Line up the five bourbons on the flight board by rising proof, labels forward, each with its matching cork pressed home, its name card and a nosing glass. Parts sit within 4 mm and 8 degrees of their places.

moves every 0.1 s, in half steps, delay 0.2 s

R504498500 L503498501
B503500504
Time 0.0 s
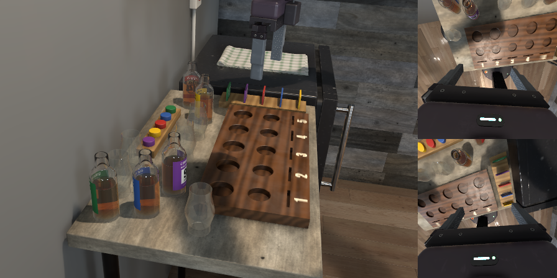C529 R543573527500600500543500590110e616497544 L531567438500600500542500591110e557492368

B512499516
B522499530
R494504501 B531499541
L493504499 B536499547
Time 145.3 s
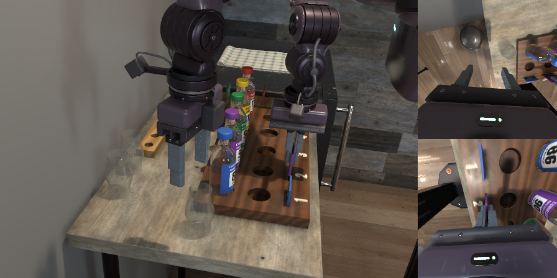C529 R552624445500600500402500521004e552522512 L497591386500600500546500589066e556510342

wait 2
R504498503
hold
R505498502
R507498501
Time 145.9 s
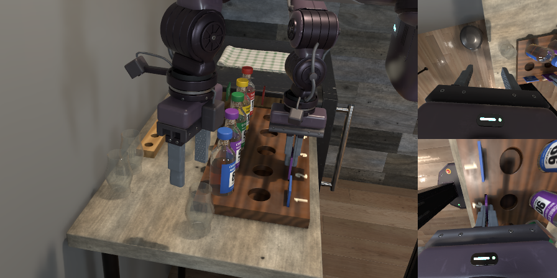C529 R552624445500600500402500521004e552522511 L497591386500600500546500589066e556510342

hold
R505500502
R504504503
R502506504
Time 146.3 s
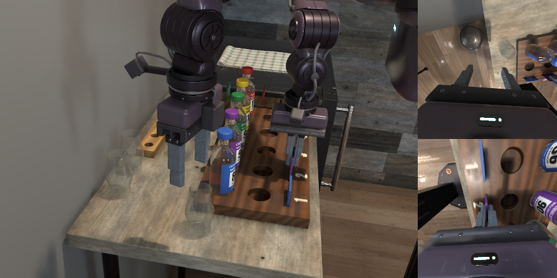C529 R553624445500600500402500521004e552523511 L497591386500600500546500589066e556510342

R501504502
R503504501
hold
hold
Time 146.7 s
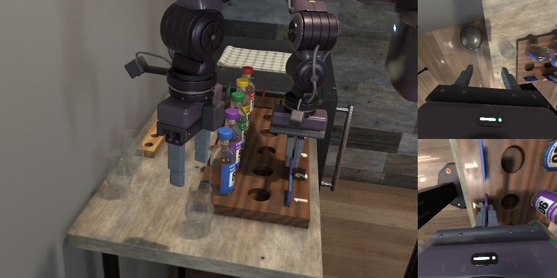C529 R552625445500600500402500521004e552523511 L497591386500600500546500589066e556510342

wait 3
R504498503
hold
hold
R504504503
R504508503
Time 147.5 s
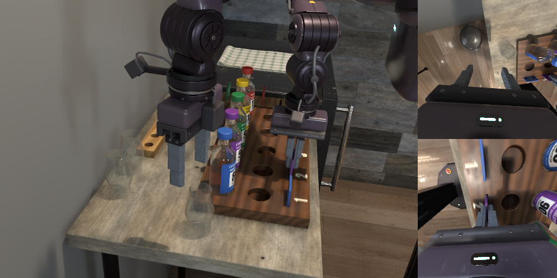C529 R553626445500600500402500521004e552523512 L497591386500600500546500589066e556510342

R504510503
R504510503
R503508501501500502500
R503506501
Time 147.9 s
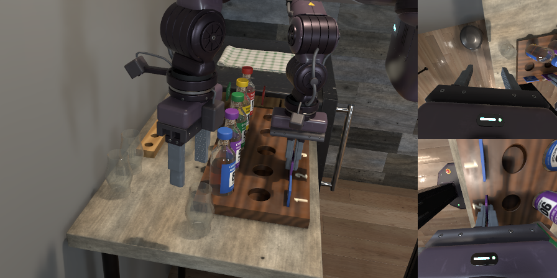C529 R553627445500600500402500521004e551525511 L497591386500600500546500589066e556510342

hold
R503500501
hold
hold
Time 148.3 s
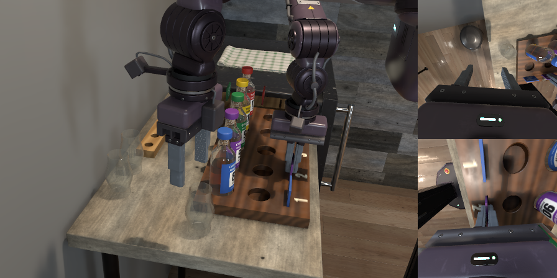C529 R553629445500600501402499521004e551525511 L497591386500600500546500589066e556510342

R503500501500500500520
hold
hold
hold
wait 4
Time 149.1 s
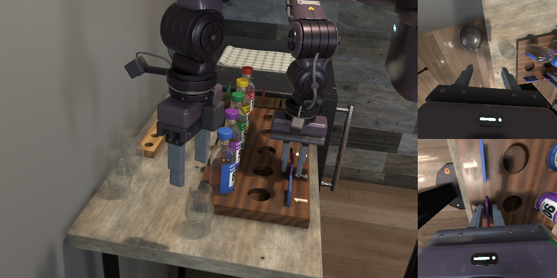C529 R553629445500600501402500521024e551525511 L497591386500600500546500589066e556510342

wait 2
R501492502e501490497
R501482502
R504470503
R504460503
R504454507
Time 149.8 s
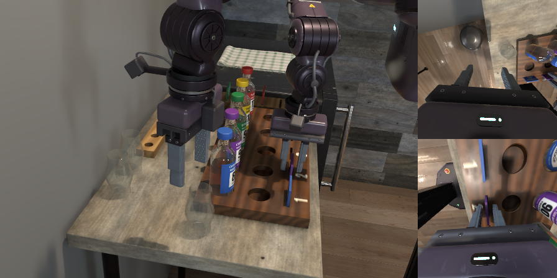C529 R553626445500600501402499521024e552522511 L497591386500600500546500589066e556510342

R504454513
R508464530
R509476547
R511488564e516486559
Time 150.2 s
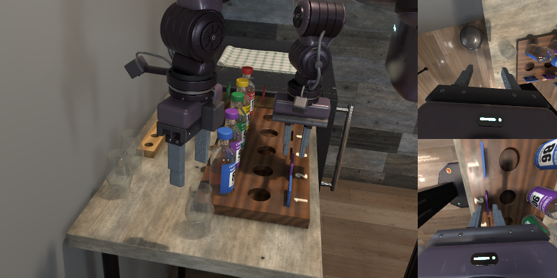C529 R553616449499600501402499521024e553517516 L497591385500600500546500589066e556510342

R514498575e520488568
R516500583e526492576
R519498589e533494582
R519498589e539494581
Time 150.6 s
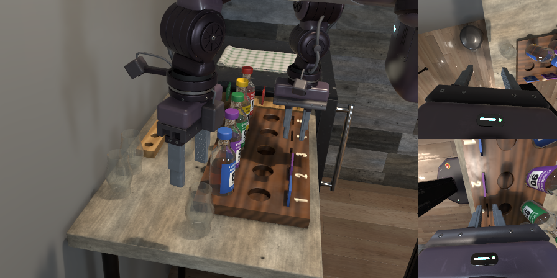C529 R555614462499600500402499521024e558515532 L497591386500600500546500589066e556510342

R518500587e548494579
R518500587e554498578
R516498588e560500578
R516498588e567498574
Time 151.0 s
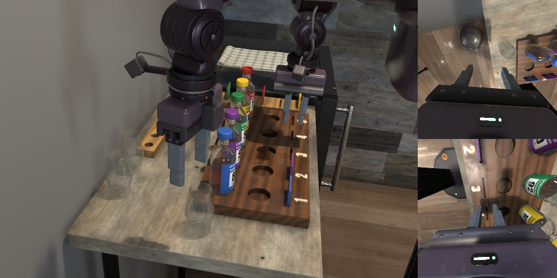C529 R558615482499600500402499521024e568514550 L497591386500600500546500589066e556511342

R516498588
R516496588
R520496591
R520496591
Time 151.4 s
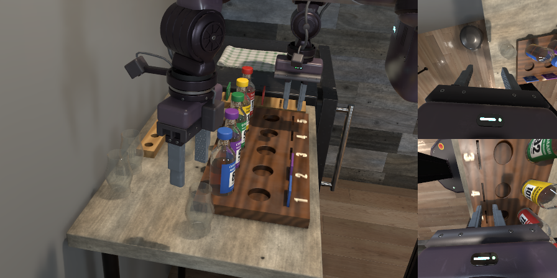C529 R561614501499600500402499521024e585514566 L497591386500600500546500589066e556511341

R519498589e595516545
R513500587
R505502584
R488502577
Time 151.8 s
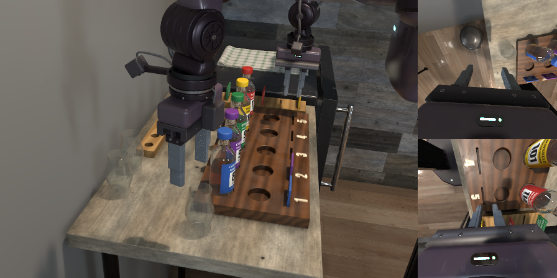C529 R565614521500600500402500521024e608519578 L498591386500600500546500589066e556510342

R469500569
R449498556
R433498546
R425498539e446476486
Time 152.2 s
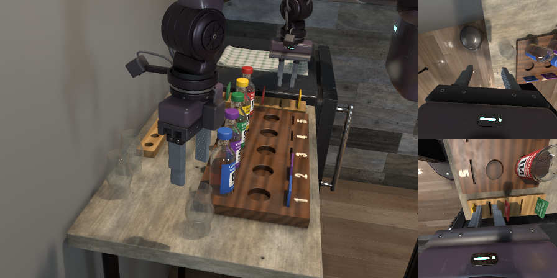C529 R560614537500600500402500521024e615522580 L498591386500600500546500589066e556510342

R423498533500498500500
R421496530
R423498529
R429500528
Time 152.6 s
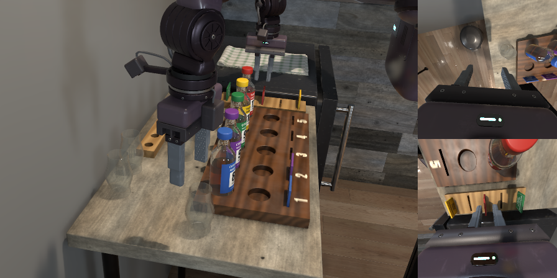C529 R543614546500600500402500520024e603518576 L497591386500600500546500589066e556510342

R437504526e446492475
R452516521e454500478
R467526514e463518484
R484534508e476530492
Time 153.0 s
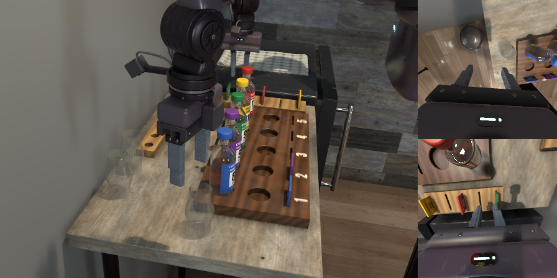C529 R526616552500600500402500520024e592517571 L497591386500600500546500589066e556510341

R495538503
R501540502
R501536502
R503528501
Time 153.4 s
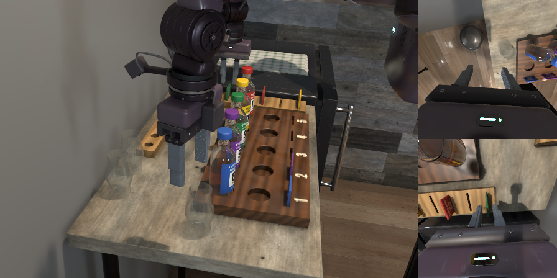C529 R523623553500600500402500520024e588522570 L497591386500600500546500589066e556511341

R502518499
hold
R503500501
hold
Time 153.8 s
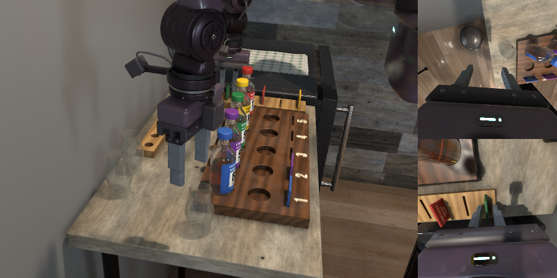C529 R523629553500600500402500520024e587524570 L497591386500600500546500589066e556511341

hold
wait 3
R501500497
hold
hold
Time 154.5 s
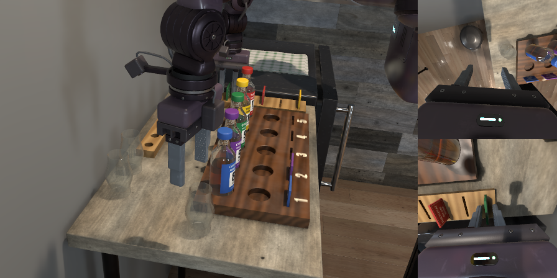C529 R523629553500600500402500520024e587524570 L497591386500600500546500589066e556511341

hold
R506498499500500500476
hold
R504498500
hold
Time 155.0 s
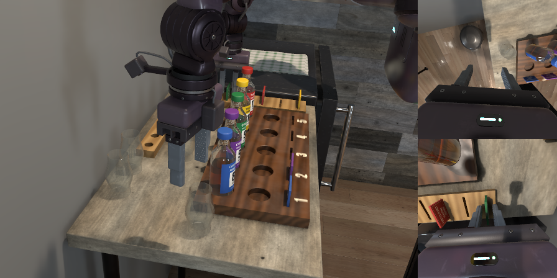C529 R523629553500600500402500520024e587524570 L497591386500600500546500589066e556511341

hold
hold
hold
hold
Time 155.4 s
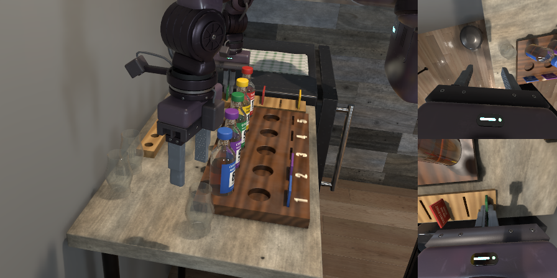C529 R523629553500600500402500520004e588524570 L497591386500600500546500589066e556511341

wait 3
R504494498
R502484499
R501470502
R501460502
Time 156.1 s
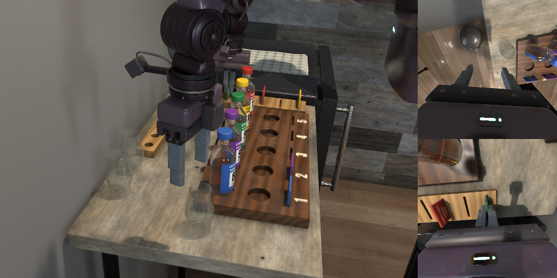C529 R524628553500600500402500520003e588524570 L497591386500600500546500589066e556511341

R502452499
R504448498
R506448499
R513454498
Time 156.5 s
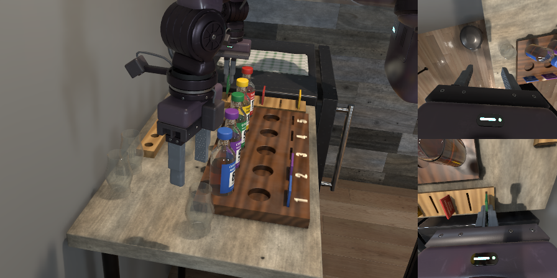C529 R524616553500600500402500520003e591520571 L497591386500600500546500589066e556511341

R525468492
R540480487e523490511
R557492481e534496515
R571502477e545506518
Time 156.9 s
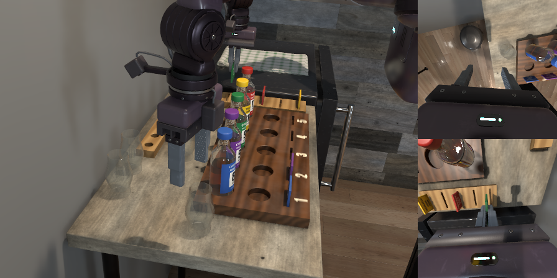C529 R528610551500600500402500520003e596518573 L497591386500600500546500589066e556510341

R581502474e552514519
R587498473e555514518
R589498472e559516516
R586500471
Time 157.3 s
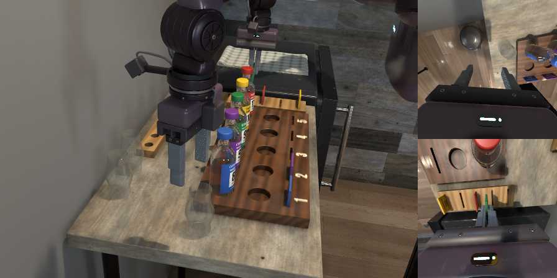C529 R546610546499600500402499520003e609520578 L498591386500600500546500589066e556511341

R577500467
R566500461
R551504449
R533504435
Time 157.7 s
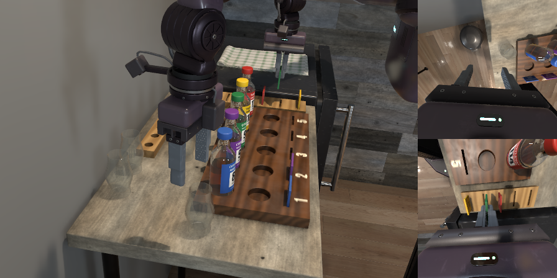C529 R562610539499600500402499520003e620525581 L498591386500600500546500589066e556511342

R513504422
R500506413e407466478
R496508409e396466469
R496508411e396476460
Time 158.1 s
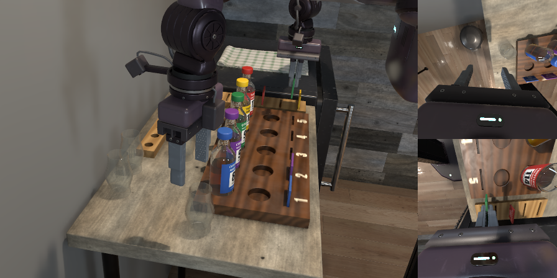C529 R566612522500600501402500520003e608520578 L498591386500600500546500589066e556510342

R496508411e398484450
R492508410
R490508411
R488508412
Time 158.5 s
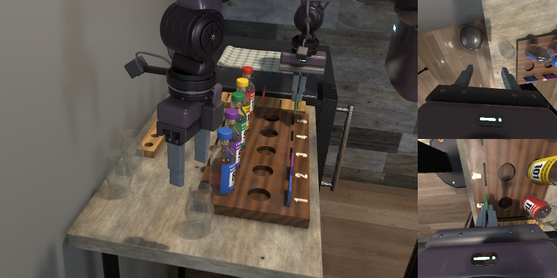C529 R565614502500600501402500520003e584516567 L498591386500600500546500589066e556511342

R487506413
R485504414e430500421
R484504421e442500422
R484506430e455508431
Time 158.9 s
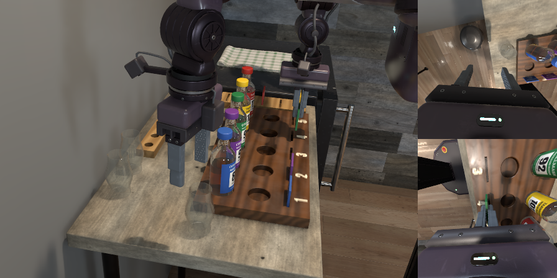C529 R561616480500600500402500520003e566516549 L497591386500600500546500589066e556510342

R486512444e467514445
R489516459e477514458
R495524476
R500528491
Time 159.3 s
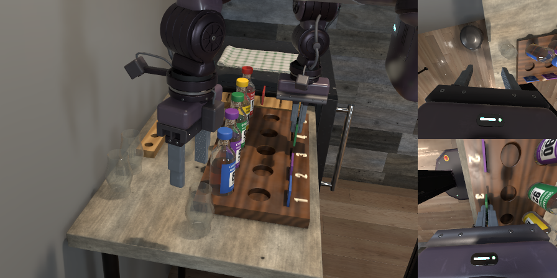C529 R558618469500600500402500520003e558519536 L497591385500600500546500589066e556510342

R500524500
R501516502
R503508501
R503502501
